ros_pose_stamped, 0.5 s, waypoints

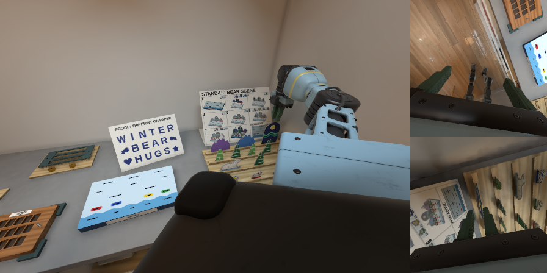R 116 -864 177, 1 0 -100, -64 77 -1, 19. L 494 125 331, 0 0 -100, 0 -100 0, 110. Base. Head -63 34. Camera 119 -79 536, 37 -74 -56, -89 -45 0
right_pose: {position: {x: 0.1161, y: -0.8637, z: 0.1770}, orientation: {x: -0.342, y: 0.940, z: -0.003, w: 0.005}}
right_gripper: {position: 0.0194}
left_pose: {position: {x: 0.4936, y: 0.1248, z: 0.3308}, orientation: {x: 1.000, y: 0.000, z: 0.001, w: 0.001}}
left_gripper: {position: 0.1100}
base: {forward: 0.0000, left: 0.0000, turn_left: 0.000}
head: {pan: -1.107, tilt: 0.594}

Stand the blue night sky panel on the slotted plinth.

right_pose: {position: {x: 0.1158, y: -0.8613, z: 0.1201}, orientation: {x: -0.342, y: 0.940, z: 0.002, w: 0.010}}
left_pose: {position: {x: 0.4936, y: 0.1246, z: 0.3308}, orientation: {x: 1.000, y: 0.000, z: 0.001, w: 0.001}}
